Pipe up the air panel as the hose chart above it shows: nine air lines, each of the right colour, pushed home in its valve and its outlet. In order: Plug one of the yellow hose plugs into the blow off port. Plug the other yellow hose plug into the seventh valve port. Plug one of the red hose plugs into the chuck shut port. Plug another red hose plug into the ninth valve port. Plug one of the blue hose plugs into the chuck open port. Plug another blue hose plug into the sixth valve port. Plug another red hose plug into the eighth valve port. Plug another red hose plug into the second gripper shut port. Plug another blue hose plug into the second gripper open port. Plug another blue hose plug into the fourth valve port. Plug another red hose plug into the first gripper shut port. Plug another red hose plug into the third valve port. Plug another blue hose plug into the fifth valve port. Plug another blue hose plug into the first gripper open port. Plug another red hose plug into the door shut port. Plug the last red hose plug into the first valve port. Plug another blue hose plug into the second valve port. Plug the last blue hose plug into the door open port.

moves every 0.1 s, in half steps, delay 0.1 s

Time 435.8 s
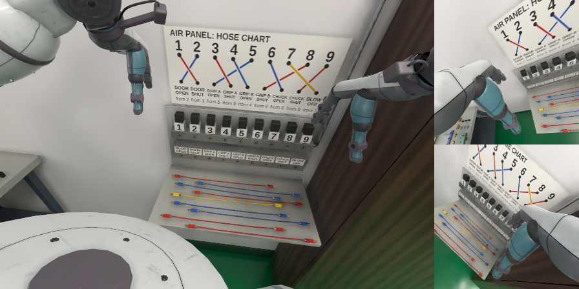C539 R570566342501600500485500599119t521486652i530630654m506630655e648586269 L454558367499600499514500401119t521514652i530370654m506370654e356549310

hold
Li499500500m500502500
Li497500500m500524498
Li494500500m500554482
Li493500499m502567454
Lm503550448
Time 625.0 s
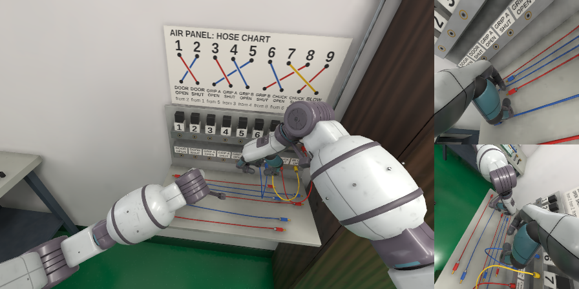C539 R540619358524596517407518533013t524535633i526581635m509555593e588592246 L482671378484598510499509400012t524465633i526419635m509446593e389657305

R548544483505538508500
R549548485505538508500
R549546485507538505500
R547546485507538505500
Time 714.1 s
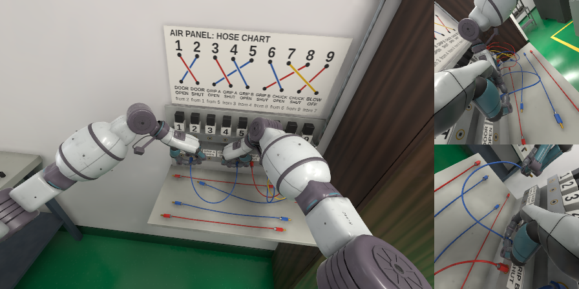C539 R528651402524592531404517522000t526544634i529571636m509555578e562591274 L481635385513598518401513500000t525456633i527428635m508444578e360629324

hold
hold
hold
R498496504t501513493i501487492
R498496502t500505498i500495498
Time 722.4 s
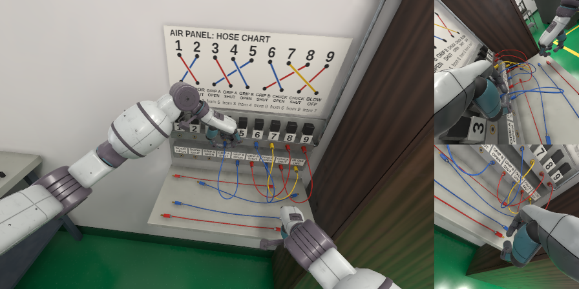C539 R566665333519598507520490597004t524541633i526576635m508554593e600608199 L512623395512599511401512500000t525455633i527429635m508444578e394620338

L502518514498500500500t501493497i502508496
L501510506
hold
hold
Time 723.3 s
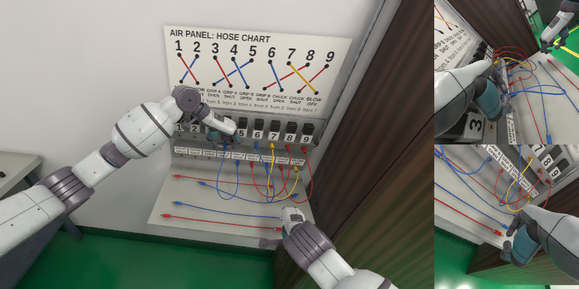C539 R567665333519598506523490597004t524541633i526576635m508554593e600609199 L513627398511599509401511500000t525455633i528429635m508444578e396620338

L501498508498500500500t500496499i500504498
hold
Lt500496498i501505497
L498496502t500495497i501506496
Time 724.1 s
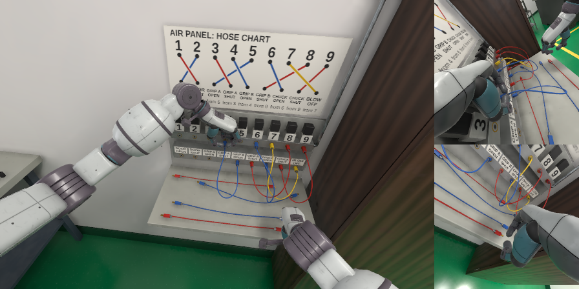C539 R567665333519598506523490597004t524541633i526576635m508554593e600609199 L513625399511599509401511500000t525456633i527429636m508444578e397619338

L500502504
L502508504
L504508504t500491496
L504510502
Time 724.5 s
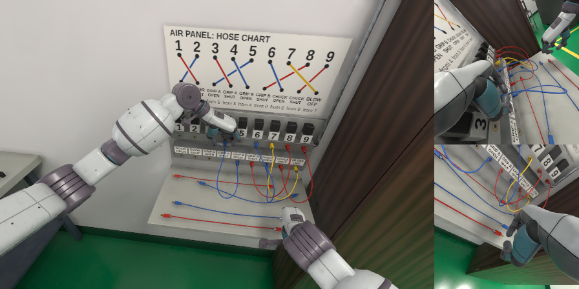C539 R567665333519598506523490597004t524541633i526576635m508554593e600609199 L513625399511599509401511500000t526455633i527429635m508444578e397619338

L502508502
L500502502
L498496502
L498492502
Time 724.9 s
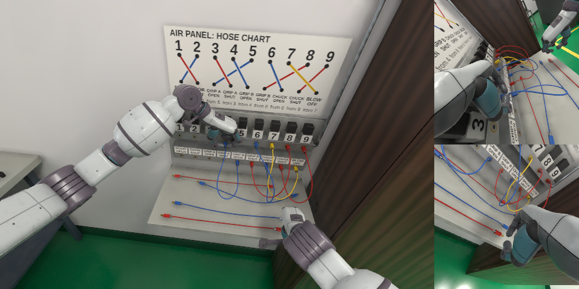C539 R567665333519598506523490597004t524541633i526576635m508554593e600609199 L513627400511599509401511500000t525455633i527429635m508444578e398619338

L496494502
L498494504
hold
hold
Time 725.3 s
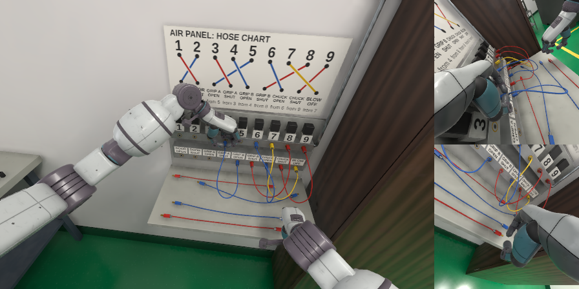C539 R567665333519598506523490597004t524541633i526576635m508554593e600609199 L513626400511599509401511500000t525455633i527429636m508444578e398619338

L498498502
hold
Li501510494
L500500504t501485492i502515491m500500501
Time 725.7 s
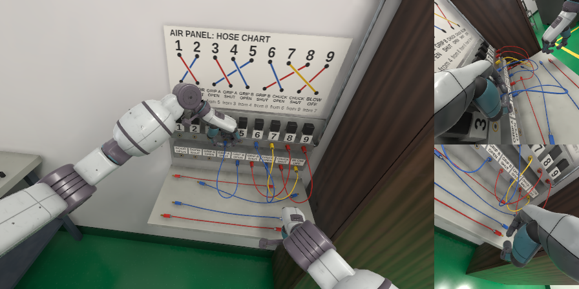C539 R567665333519598506523490597004t524541633i526576635m508554593e600609199 L513626400511599509401511500000t525455633i527429636m508444578e398619338

Lt501484491i503516490
L499500508t502483491i504517490
hold
L499496508508498497500m500500499
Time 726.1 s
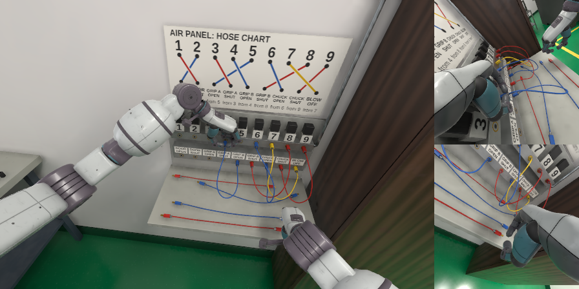C539 R567665333519598506523490597004t524541633i526576635m508554593e600609199 L513626400511599509401511500000t526455633i529429635m508444579e398619338

L497490510518496496500
L493488513522496498500
L493488513522498498500
L495490513516498498500
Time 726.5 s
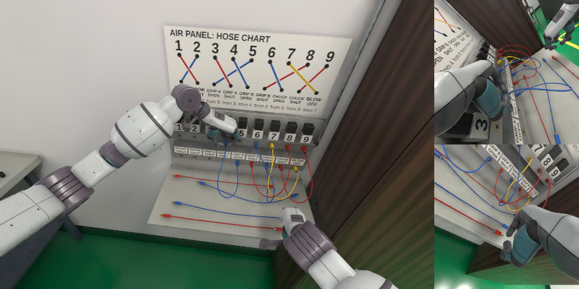C539 R567665332519598506523490597004t524541633i526576635m508554593e600609199 L513625401512598518401513500000t527455634i527429636m508444578e395620338

hold
hold
hold
hold
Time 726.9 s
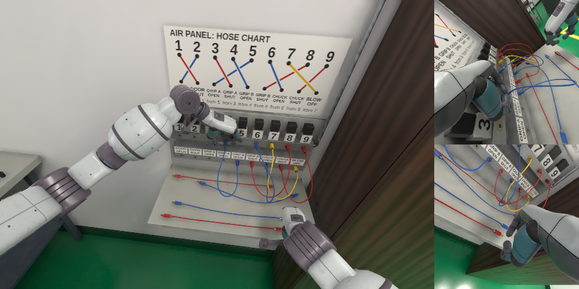C539 R567665332519598506523490597004t524541633i526576635m508554593e600609199 L513624402513596524401513500000t527455634i527429636m508444578e394621337

hold
Lt499483491i504517488
Lt499485492i504516489
L497498506t499493497i501508496
L496498504t500501500i500500501
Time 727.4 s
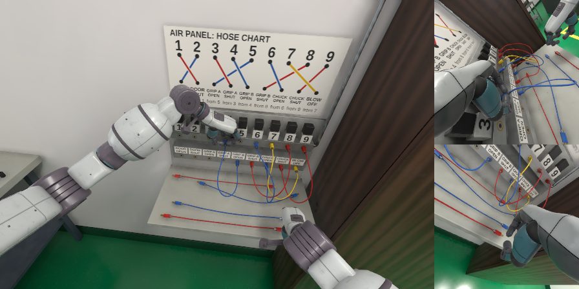C539 R567665332519598506523490597004t524541633i526576635m508554593e600609199 L513624402513596524401513500000t527455634i527429636m508444578e394621337

L496500502i500499500
L496500500t500501500
L499502492498500500500t500501500i500499499
L500502482494502501500t500502500i500498500
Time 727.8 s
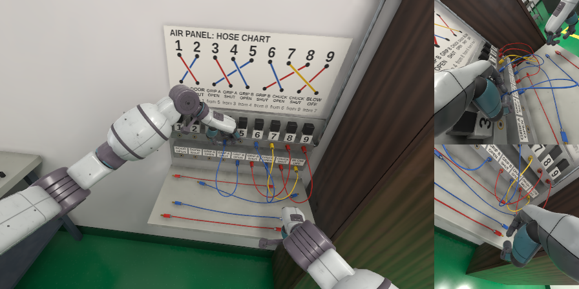C539 R567665333519598506523490597004t524541633i526576635m508554593e600609199 L512624402513596525401514500001t527456634i527427637m508444578e393621337

L501502476490502501500t500504499i499496499
L500500478488502501500t500503500m500501502
L500498484t499501500i500498499m500501507
L499500494496500500500t498500500i500500499
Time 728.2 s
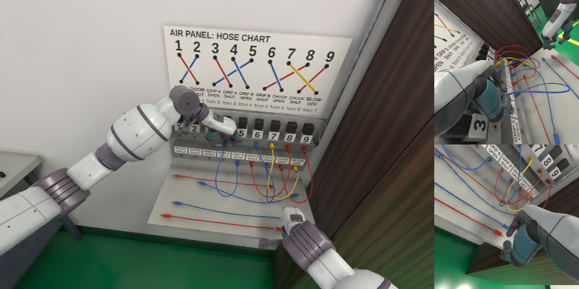C539 R567665333519598506523490597004t524541633i526576635m508554593e600609199 L512625398513597519401513500005t526460633i526424636m508444578e393621337

Lt498499500i500501500m500500507
L500500500i500501500m500500507
Lm500500507
Lm500500503
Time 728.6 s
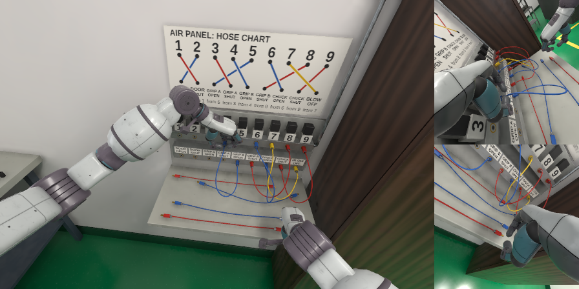C539 R567665333519598506523490597004t524541633i526576635m508554593e600609199 L512625397513598517401513500004t525459633i526424636m508445587e393621337

Lt499498500i500503500m500500503
Lt500495500i501505500
Li501505500
Lt500496500i501505500
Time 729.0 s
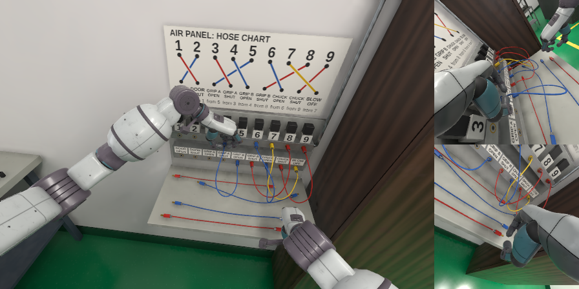C539 R567665333519598506523490597004t524541633i526576635m508554593e600609199 L512625397513598517401513500001t524457633i527426636m508446592e393621337

Lt500497500i501505500
Lt500497500i501505500
Lt500496500i500505500
Lt500496500i500505499
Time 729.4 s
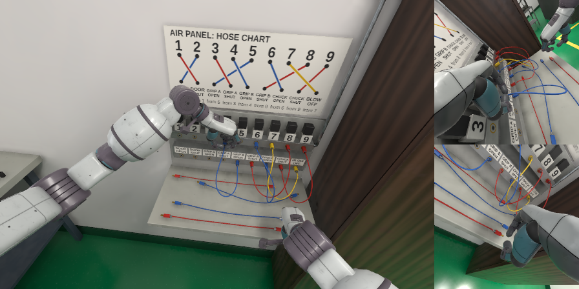C539 R567665333519598506523490597004t524541633i526576635m508554593e600609199 L512625397513598517401513500000t524453634i528432636m508445593e393621337

Lt500495499i500505498
Lt500499499i500502499
L500500502t501496497i501505497m500500498
Lt501493495i502508495m500501496
L500500504t501491495i502509494
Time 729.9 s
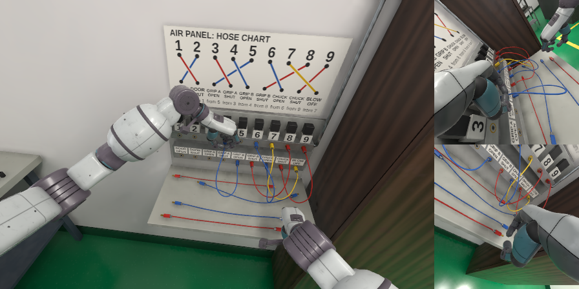C539 R567665333519598506523490597004t524541633i526576635m508554593e600609199 L512625397513598517401513500000t524452634i528434636m508445593e393621337

L501500508m500500496
L502500514m500500496
L500500522m500500496
L499500528m500500496
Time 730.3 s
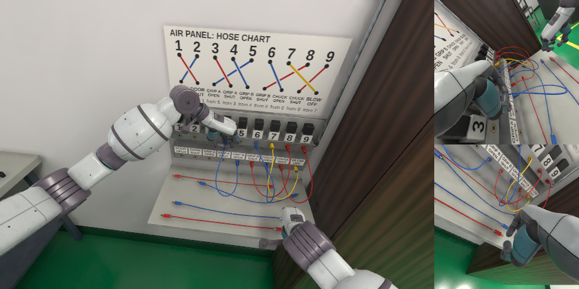C539 R567665332519598506523490597004t524541633i526576635m508554593e600609199 L513625397513598517401513500000t525452633i528435636m508446587e394621337

L498502534m500500496
L498502534m500500496
L497504528m500500496
R501504506 Li501508496m500499497
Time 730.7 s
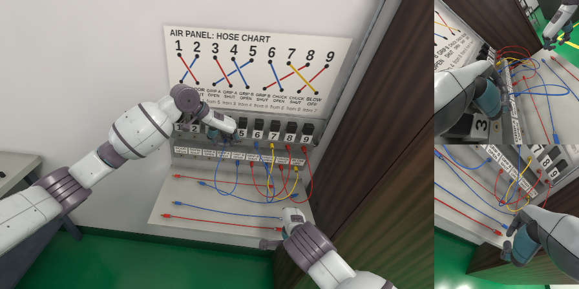C539 R567664332519598506523489597004t524541633i526576635m508554593e600609199 L513624399513598517401513500000t526452633i528436635m509446582e395620338

hold
Lm500499499
Lm500499499
Rt500497500i500503500 Li502507496
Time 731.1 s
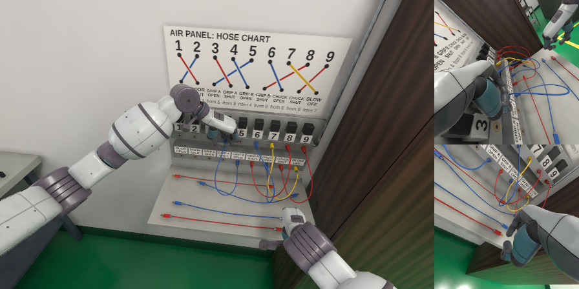C539 R567664332519598506523489597004t524541633i526576635m508554593e600609199 L513624399513598517401513500000t526453633i528436635m509445579e395620338

Rt500494500i499506500 L497504526t499497498i500499498m500500502
L497504525t499507501i499489500m500502509
L498502518t498513502i497484500m500501509
L497498512t497514503i497483501m500500508
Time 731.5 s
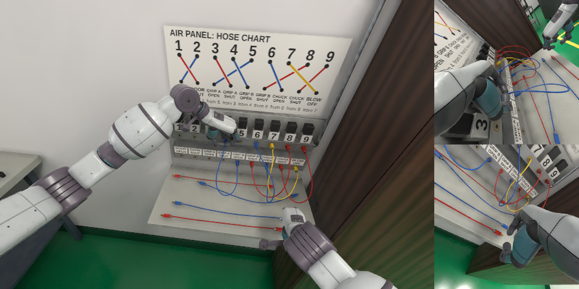C539 R567665332519598506523489597012t524536633i526581635m508555593e600609199 L513625399512598518401513500000t527454632i528433633m509446584e395620338

L499494506t498509500i496483503m500500507
R500504504 L499496494t499502499i498494501
R500508504e501498506 L500490484i500500501
R501510508 L498476482i500503500
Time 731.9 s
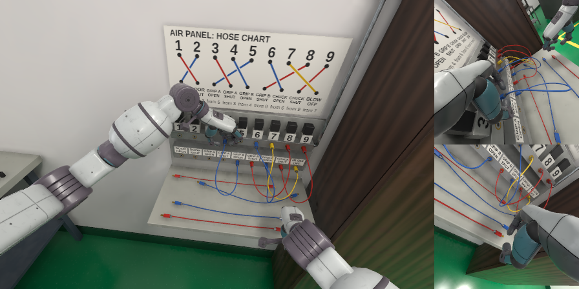C539 R567666333519598506523490597013t524535633i526581635m508555593e600609200 L512624400512598517401513500014t524465634i525416635m509446592e394620338

R502514516 L496468478
R502520520 L491466471
R502518520 L483470454
R500514514 L469478435
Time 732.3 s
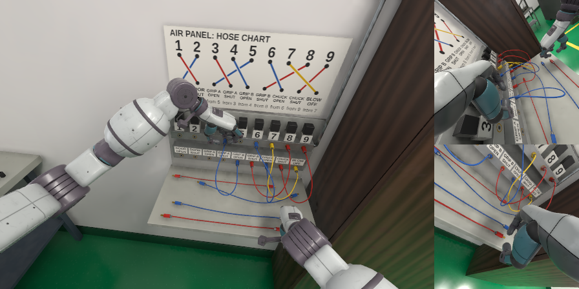C539 R568669336519598506523490597013t524535633i526581635m508555593e599610202 L511618395512598518401513500012t524465633i526419635m509446593e393619338

L449486423
L433496421500498500500
L428506427498492500500
R500500500 L435518439498486500500
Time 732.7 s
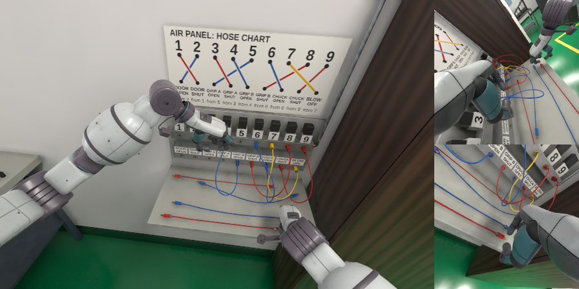C539 R567670337519598506523490597013t524535633i526581635m508555593e598611203 L500615379513597519401513498012t524465633i526419635m509446593e381622335

L447530454498476500500
L458538464498468500500
L464544470496462500500
L467544471498462500500
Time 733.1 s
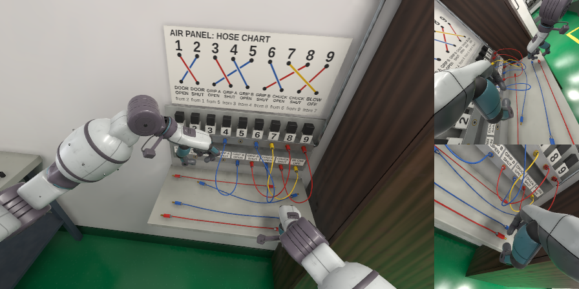C539 R568670338519598506523490597013t524535633i526581635m508555593e598611203 L489622370509598520403513480012t524465633i526419635m509446593e367627328

L467546471498460500500
L467546473500460502500e478536460
L467546473500460502500
L467546473500460502500
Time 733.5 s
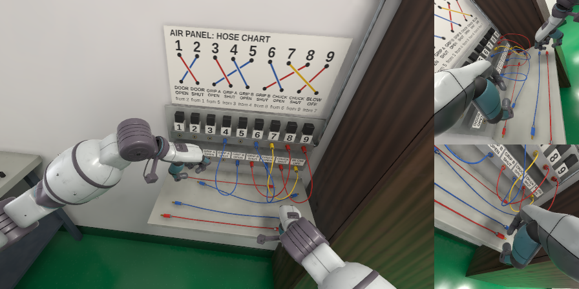C539 R567670338519598506523490597013t524535633i526581635m508555593e598611203 L482631365503598520413513453012t524465633i526419635m509446593e360634320

L467546471498460502500
L467546471498460502500
L467544473500460502500
L469546473500460502500
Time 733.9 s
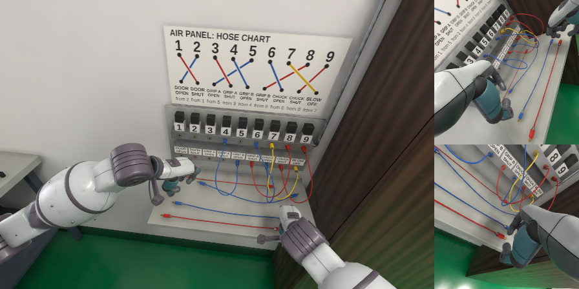C539 R568670338519598506523490597013t524535633i526581635m508555593e598611203 L474640359498598519430512430012t524465633i526419635m509446593e357641312

L469546473500460502500
L469546473500460502500
L467546473500460502500
L465548474498460502500
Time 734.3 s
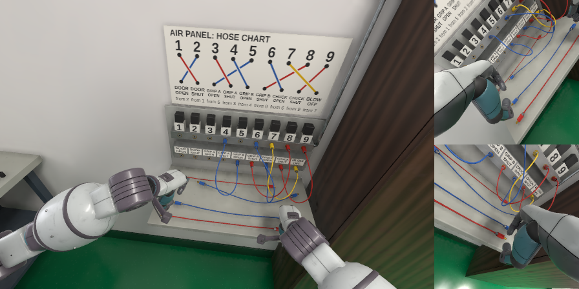C539 R568670338519598506523490597013t524535633i526581635m508555593e598611203 L467649354493598518453512413012t524465633i526419635m509446593e357648303

L467548473498460502500
L467548473498460504500
L469546475498460504500
L470548481498462504500e511524469
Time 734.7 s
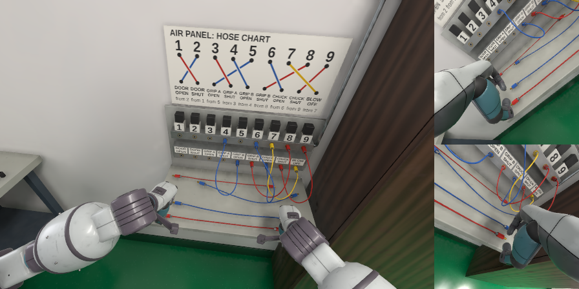C539 R568670338519598506523490597013t524535633i526581635m508555593e598611203 L460659348488598513479511403012t524465633i526419635m509446593e358655295

L477550494500470502500e508518477
L485548506500478502500
L494538515
L498522518500496502500
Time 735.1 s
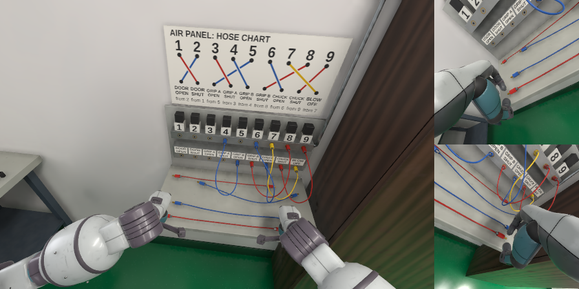C539 R567670337519598506523490597013t524535633i526581635m508555593e598611203 L456668347485598510499510401012t524465633i526419635m509446593e359660289

L501512510
L500506502
hold
hold
R495506507t500502500i500497500 L505506508498500500500i500502500
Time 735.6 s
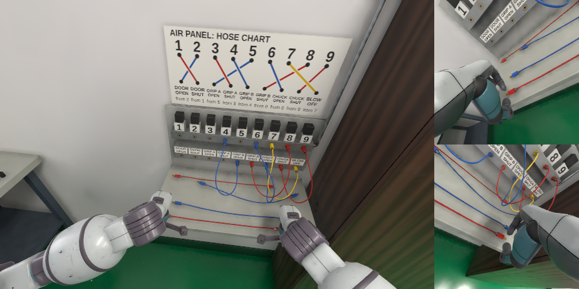C539 R568670338519598506523490597013t524535633i526581635m508555593e598611203 L456671349484598510499510401012t524465633i526419635m509446593e360660288

R490512515498498500500t500501500i500499500 L512512515496500500500t501497500i501505500
R483520526496498500500t500503499i500497499m500500499 L521518524496500500500
R481522532496498500500t500501500i500499500m501500500 L523522528496500500500t500496500
R485526524496498500500t500503500i500497500 L518526520496500500500t500502500i499500500
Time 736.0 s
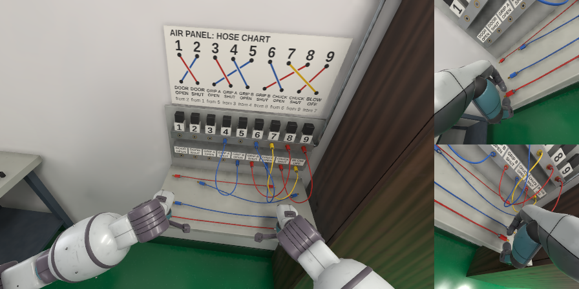C539 R566672340519598505522491597011t524537633i526580635m508555593e597613207 L458673352484598508500508400008t524463633i527423635m509446593e362661289

R493524511t500501499i500497499m500500499 L509526511t500500499i500502499m500500499
R498520500t500499500i500499500m499500500 L502520502t500501500i499500500m500499500
R500514498t500501500i500499500e498500500 L500514498i500501500
Rt500502500i500497500m500500499 Lt500497499i500503499m500500499
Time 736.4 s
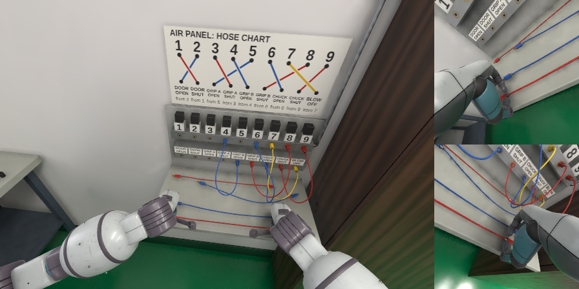C539 R564677343518598503522493597007t524538632i526577635m509555592e595615210 L460678355483598506500506400007t524462633i526424635m509446592e365662289

R500502502t500500501i500499501m500500501 Lt500498500i500499500m500500501
Rt500501500i500499500 Li500499500
Ri500501501 Lt500499501m500500501
Ri500499501 Li500501501
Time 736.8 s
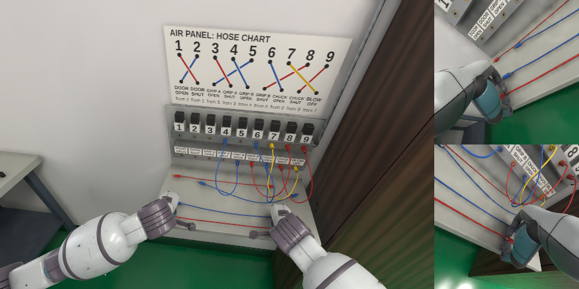C539 R564678343518598503522493597005t524539633i527575635m508554593e595615211 L460678354484598507499507400005t524460633i527424635m509446593e365661289

Rt500504501i500496501 Lt500496501i500504501
R498504500t500505500 L500504502t500496500
Ri501495500 Lt500496500i500505500
Rt500500499i500499499 Lt500500499i500501500
Rt501502498i501497498m500500498 Lt501498499i501503499m500500498
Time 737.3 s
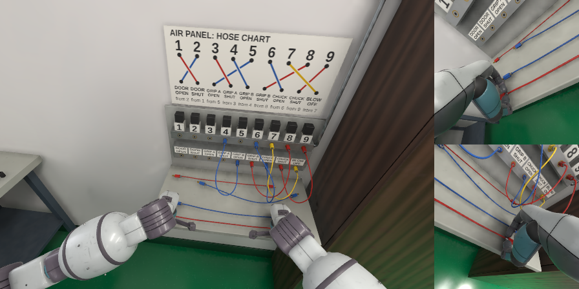C539 R564677344518598504522492597001t524543633i527573636m508554593e595615211 L460678354484598507500507400001t524457633i527427635m509446593e365661289

R500502500m500500496 L500502500m500500496
R500494500t501503499i501496499 L500496500t501497499
R500486500m500500496 L500488500i500503499m500500496
R500476500m500500497 L500478500t500497499m500500497
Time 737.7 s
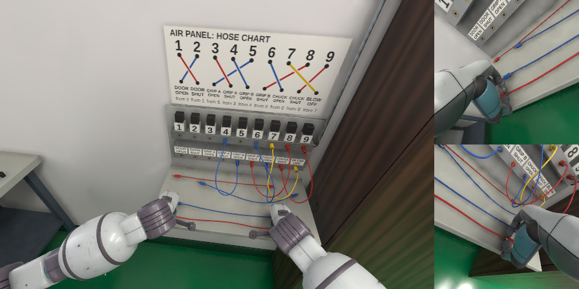C539 R563677343518598503522493597000t524543632i527572635m508554590e595615211 L460678354484598507500507400000t524457633i527428635m509446590e365662289

R500472500t500503500i500497499m500500496 L500472500t500497499i500503499m500500497e504492516
R500482500m500500496 L500480500m500500496
Rt500503499m500500496 L500492500m500500496
R502500500t500503499i500496499m500500496 Lm500500496
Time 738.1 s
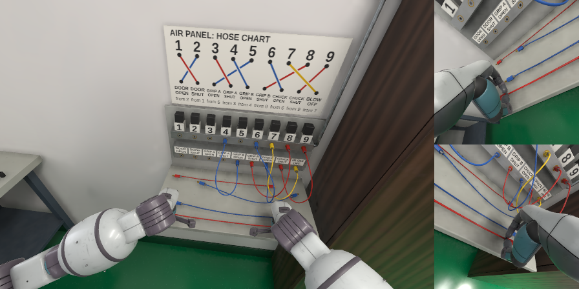C539 R563673343518598503522493597000t524543633i527571635m508555585e596613211 L460674354484598507500507400000t524457633i527428635m509445586e365660291

Li501504498m500500497
Ri501496498m500501497
R500500500 Lm500499498
hold
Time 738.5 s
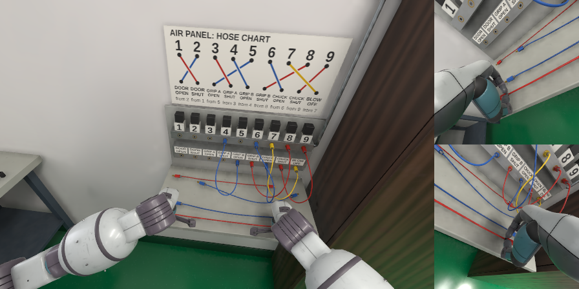C539 R564673343518598503522493597000t524543633i527571636m508555581e596613211 L460673354484598507500507400000t524457633i527428635m509445582e365661291

R500492500 L500494500
R500480500 L500480500
R500460500500496500500 L500462500500504500500
R500444498500490500500 L500446498500510500500
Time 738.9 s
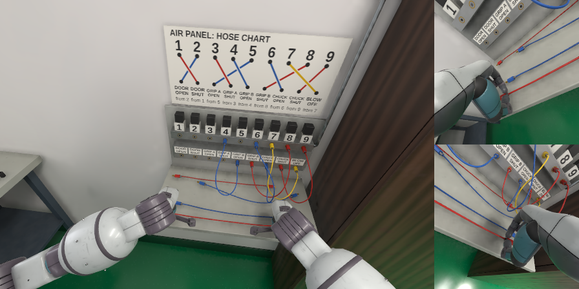C539 R563671343519598503522493597000t524543633i527571636m508556580e596613211 L460672354484598507499507400000t524457633i527428635m509444580e366660292

R498436496500480500500t500504498i500496497m500500499e521458490 L501436494500520500500
R493438495500470502500e524452483 L501436494500530500500t500496499m500500499
R493442493500464502500t501505498i501495497 L503442494500536500500
R491446493498460500500t501506498i501494497 L505448491498538498500t501495498i501505497
